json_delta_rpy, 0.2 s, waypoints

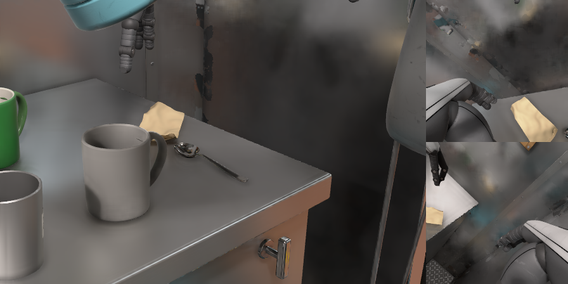R 398 -97 216, 0 0 -100, 100 0 0, 96, tips 15 -12 123, 21 106 124, 4 106 125. L 505 179 142, 0 0 -100, -61 79 0, 96, tips 15 13 123, 21 -106 124, 4 -107 125. Camera -209 740 400, 65 -65 -40, -70 -71 2

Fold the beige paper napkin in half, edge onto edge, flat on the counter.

{"done": true}
